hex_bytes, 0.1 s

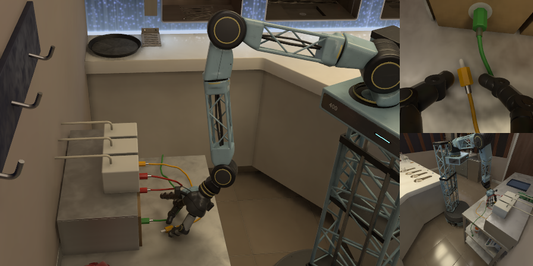R -49 1220 1211, -61 78 -12, -19 0 98, 36, tips 0 -30 176, 30 125 157, 0 29 178, -30 124 157. Base. Camera 2105, 2 56 83, 100 -4 0

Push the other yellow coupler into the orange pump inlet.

7E47FA808800800800BF6800800800800800800800800800800800800800800800
